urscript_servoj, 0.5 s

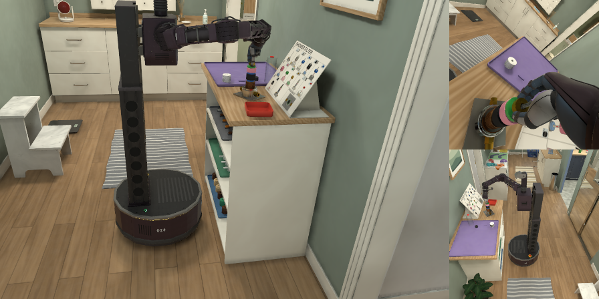R joints 108 47 -107 96 129 -60 -50, 483 -104 1037, 0 -1 -100, 3 100 -1, 22, tips 14 23 104, 20 57 105, 5 59 105, -8 36 48, -18 35 43. Torso joints 654. Base. Camera -31 -1793 1463, 20 86 -46, 98 -21 5
servoj([1.8914, 0.8174, -1.8641, 1.6695, 2.2548, -1.0428, -0.8714])
rq_move(186)
set_thumb([0.014, 0.023, 0.104])
set_index([0.020, 0.057, 0.105])
set_middle([0.005, 0.059, 0.105])
set_ring([-0.008, 0.036, 0.048])
set_little([-0.018, 0.035, 0.043])
set_torso([0.654])
set_base([0.000, 0.000, 0.0000])

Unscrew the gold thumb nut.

servoj([1.8940, 0.8109, -1.8701, 1.6525, 2.2867, -1.0598, -0.9263])
rq_move(161)
set_thumb([0.014, 0.018, 0.104])
set_index([0.020, 0.062, 0.105])
set_middle([0.005, 0.064, 0.105])
set_torso([0.653])
